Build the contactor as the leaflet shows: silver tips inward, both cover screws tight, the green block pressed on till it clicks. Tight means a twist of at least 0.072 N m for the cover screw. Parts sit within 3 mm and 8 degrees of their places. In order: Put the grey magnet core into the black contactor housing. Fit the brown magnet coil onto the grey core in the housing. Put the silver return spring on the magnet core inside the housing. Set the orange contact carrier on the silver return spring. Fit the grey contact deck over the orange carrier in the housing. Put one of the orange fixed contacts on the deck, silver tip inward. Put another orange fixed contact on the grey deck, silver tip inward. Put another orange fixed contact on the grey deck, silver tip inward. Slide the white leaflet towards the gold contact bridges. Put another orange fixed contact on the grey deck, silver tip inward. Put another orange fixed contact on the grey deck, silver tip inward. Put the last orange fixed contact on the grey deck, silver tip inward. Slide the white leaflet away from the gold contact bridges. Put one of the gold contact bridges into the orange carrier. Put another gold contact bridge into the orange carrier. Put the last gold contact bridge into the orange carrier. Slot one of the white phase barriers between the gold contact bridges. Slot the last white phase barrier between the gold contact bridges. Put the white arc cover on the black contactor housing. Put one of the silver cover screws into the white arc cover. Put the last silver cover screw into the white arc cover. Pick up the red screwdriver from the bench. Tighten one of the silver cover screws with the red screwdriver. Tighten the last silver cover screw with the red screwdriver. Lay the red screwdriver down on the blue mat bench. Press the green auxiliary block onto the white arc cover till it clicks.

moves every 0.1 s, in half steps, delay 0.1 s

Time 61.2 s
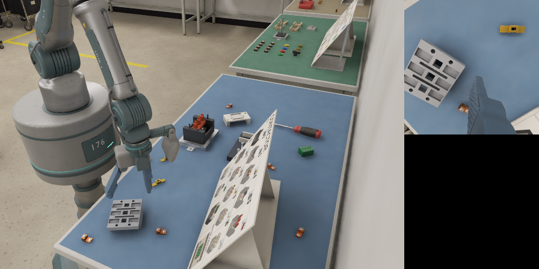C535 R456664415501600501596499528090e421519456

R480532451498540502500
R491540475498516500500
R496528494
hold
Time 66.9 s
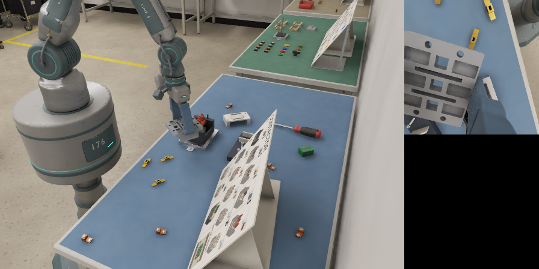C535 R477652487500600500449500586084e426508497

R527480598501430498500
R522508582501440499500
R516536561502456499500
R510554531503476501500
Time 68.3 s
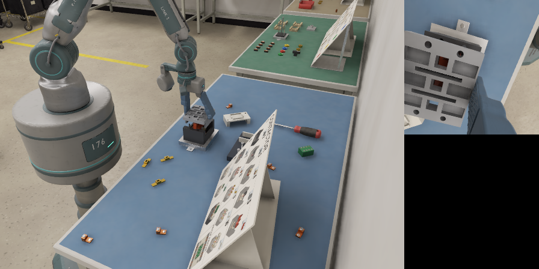C535 R484660511499600501410498543084e436514508

hold
hold
hold
R497500499499500498500
R497506499
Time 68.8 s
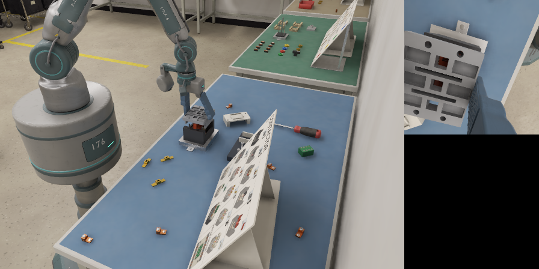C535 R484660510499600501410498543084e436514508

R497508499499500498500
R497508499
R497508499
R497508499
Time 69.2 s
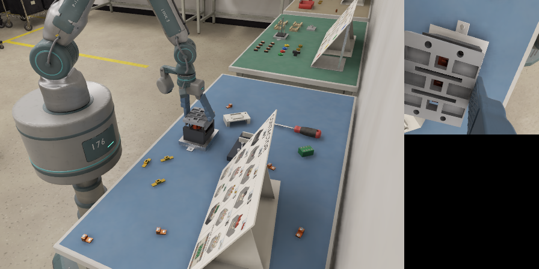C535 R484662510499600500410499543084e437514508

R497508499
R497508499
R497508499
R497508499
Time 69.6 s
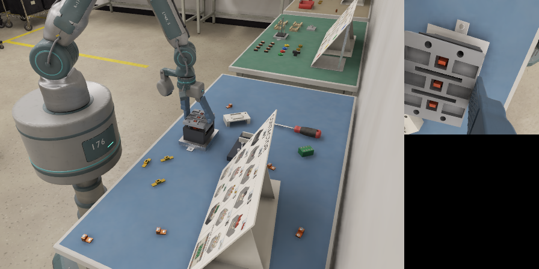C535 R484664510500600500410500543084e439516508

R497508499
R497508499
R498508501
R496508502
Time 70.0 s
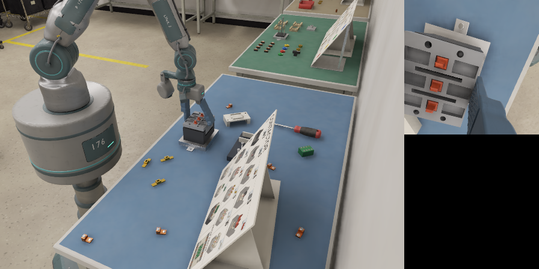C535 R484667510499600500410499543084e441517508

hold
R497500499
hold
hold
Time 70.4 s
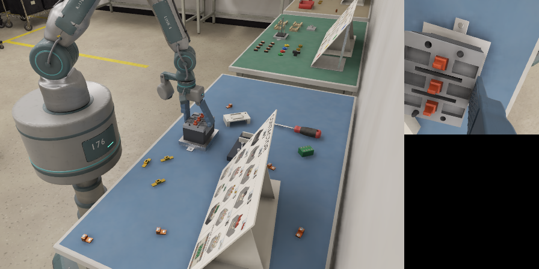C535 R483668510500600500410500543084e442518508

R497498499500500500514
hold
R498496501
hold
hold
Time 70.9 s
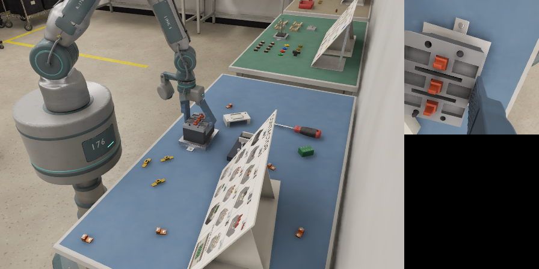C535 R484668510500600500410500543090e442518508

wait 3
R496496500
R496490500
R496476500
R496462500
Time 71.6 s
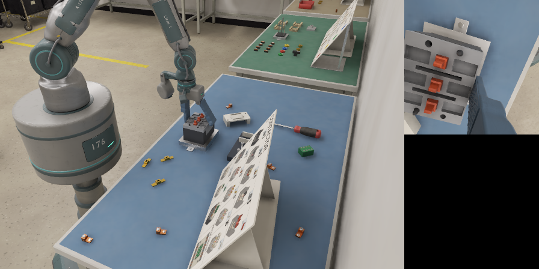C535 R483667510500600500410499543090e442518508

R496448500
R500442504
R516446524502506504500
R536460547504514509460
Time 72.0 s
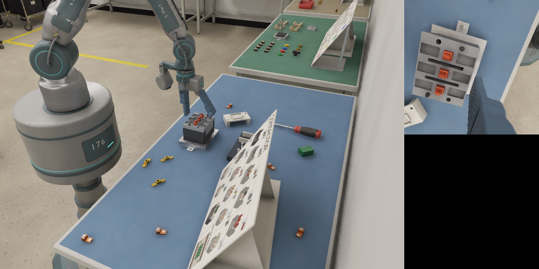C535 R483658510500600500410500543090e434512508

R556480573507522514460
R569496592511528517460
R576502602513530518460
R577504602515532516469
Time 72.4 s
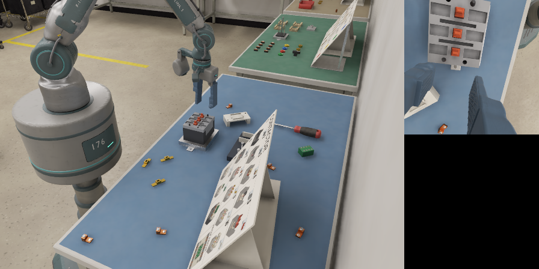C535 R494654524491600505417490555050e439516513

R576502603515532514500
R576502604516532513500
R577502603518532513500
R577506602519532512500
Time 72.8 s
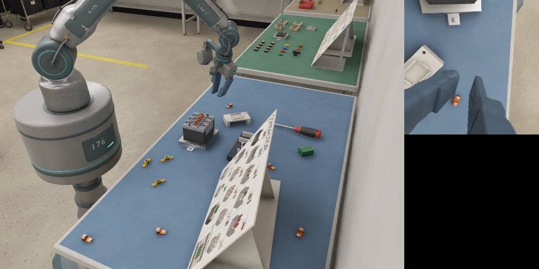C535 R512655547482597518435474571019e451528521

R576518599519532511500
R567538590518528509500
R544570559514520505500
R521594527
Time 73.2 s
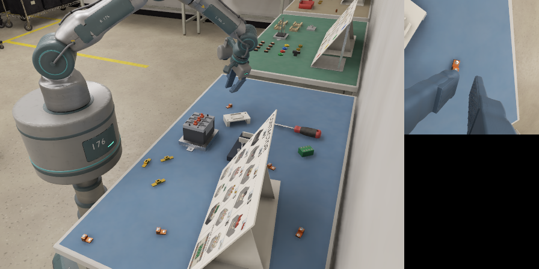C535 R527660566478592533453461579019e463545526

R503588506
R500564500
R498532499
hold
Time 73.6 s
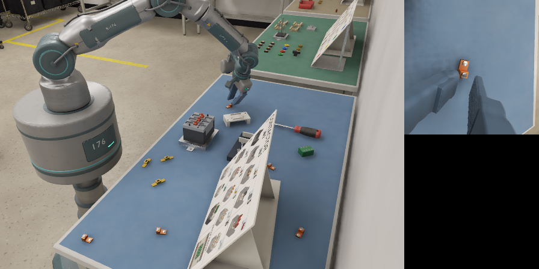C535 R528676569479591535455459579019e469557528

hold
hold
hold
R497500498
R495504497501502498500
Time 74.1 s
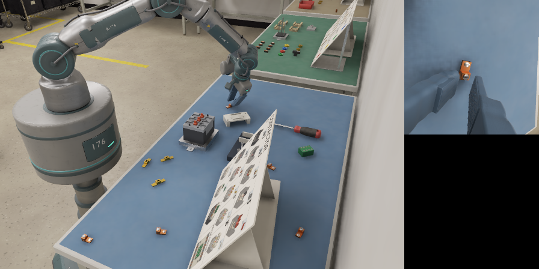C535 R529677568480591535455459579019e469558528

R494512499
R495516502
R495516504
R495510504
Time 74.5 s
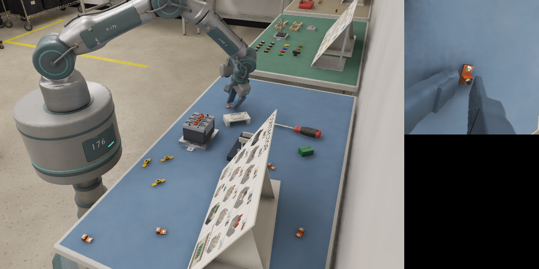C535 R528680568480591536455459580019e469559528

R495506502
R495506502
R497504501
hold
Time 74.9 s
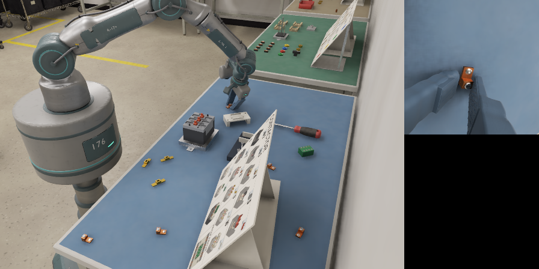C535 R528682569481591536455459580019e470560529

hold
hold
R497498501
R497498501500500500491
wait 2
